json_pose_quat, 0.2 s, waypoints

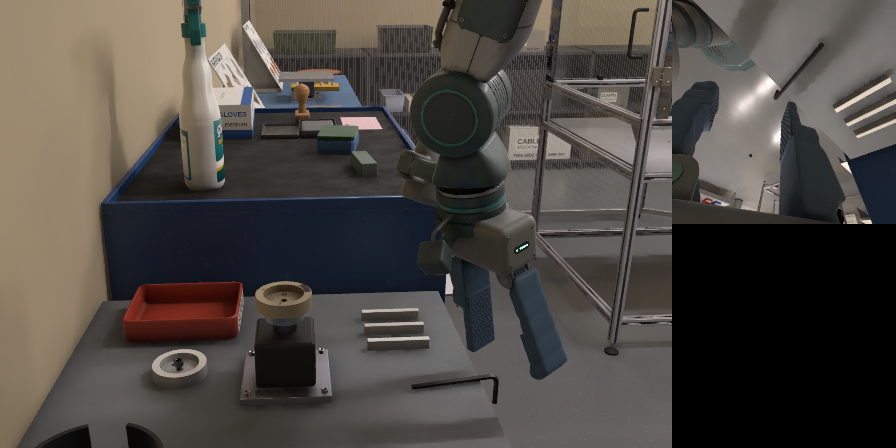R 318 -296 43, -15 -11 -98, 70 -72 -2, 74. Camera 354 342 392, 17 -92 -34, -98 -18 0
{"arm": {"position": [0.318, -0.296, 0.043], "rotation": [0.024, 0.922, 0.375, -0.090], "gripper": 0.074}}

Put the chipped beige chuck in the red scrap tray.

{"arm": {"position": [0.331, -0.294, 0.050], "rotation": [0.029, 0.839, 0.536, -0.092]}}
